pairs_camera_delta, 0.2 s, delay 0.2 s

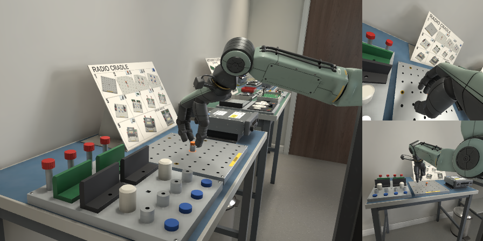R 33 48 814, -5 96 26, -55 -25 80, 31, tips 19 31 149, 30 81 150, 8 81 150, -13 48 80. Base. Camera 1157, 5 -97 -24

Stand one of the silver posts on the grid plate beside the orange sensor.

position x=-10 y=+21 z=-84 rotation rx=-1.7 ry=+11.6 rz=+2.5 grip=+1 thumb thumb_x=+0 thumb_y=+1 thumb_z=+0 index index_x=+0 index_y=+1 index_z=+0 middle middle_x=+1 middle_y=+0 middle_z=+0 ring ring_x=+0 ring_y=+0 ring_z=+0 | base forward=+0 left=+0 turn_left=+0.0
